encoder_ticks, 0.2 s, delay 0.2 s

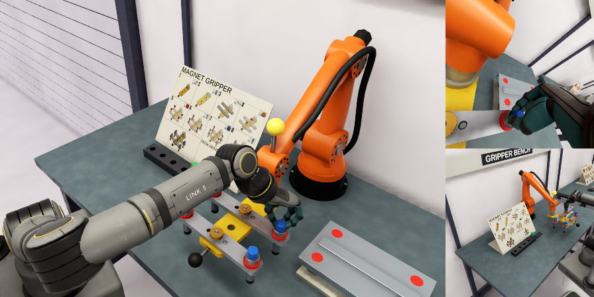R joints -91 -58 -85 97 -83 61 44, 509 -236 189, 0 -1 -100, 88 -47 1, 9, tips 14 28 103, 18 47 105, 4 53 104. Torso joints 556. Base. Camera 105 -602 782, 45 67 -60, 83 -55 1
1012,1388,1075,3153,1105,2746,2544,9,14,28,103,18,47,105,4,53,104,556,0,0,2048

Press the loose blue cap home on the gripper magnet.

1011,1378,1069,3160,1092,2744,2551,0,14,46,96,17,40,102,4,41,99,556,0,0,2048
